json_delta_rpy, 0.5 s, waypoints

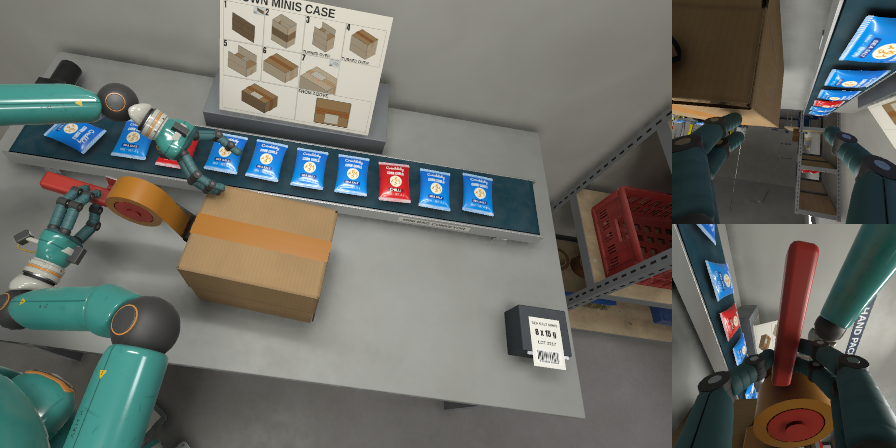R 412 281 1012, 89 45 5, -6 0 100, 16, tips 0 -17 145, 12 18 146, -12 14 146. L 650 162 1013, 40 -77 -50, 87 48 -5, 90, tips 0 54 146, 12 -54 147, -12 -53 147. Base. Camera 392 -297 1745, 40 24 -88, 68 -72 11

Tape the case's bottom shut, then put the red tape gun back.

{"right": {"position": {"x": 5.6, "y": -5.1, "z": -12.0}, "rotation": {"roll": 1.8, "pitch": 1.0, "yaw": -0.5}, "grip": 0.01, "thumb": {"thumb_x": 0.0, "thumb_y": 29.4, "thumb_z": -16.0}, "index": {"index_x": 0.0, "index_y": -27.9, "index_z": -13.0}, "middle": {"middle_x": 0.0, "middle_y": -18.7, "middle_z": -8.2}}, "left": {"position": {"x": 0.6, "y": 1.1, "z": -15.8}, "rotation": {"roll": 2.3, "pitch": -1.2, "yaw": -0.4}, "grip": 0.69, "thumb": {"thumb_x": 0.0, "thumb_y": 0.7, "thumb_z": 0.2}, "index": {"index_x": 0.0, "index_y": 7.0, "index_z": 1.6}, "middle": {"middle_x": 0.0, "middle_y": 0.4, "middle_z": -0.8}}}
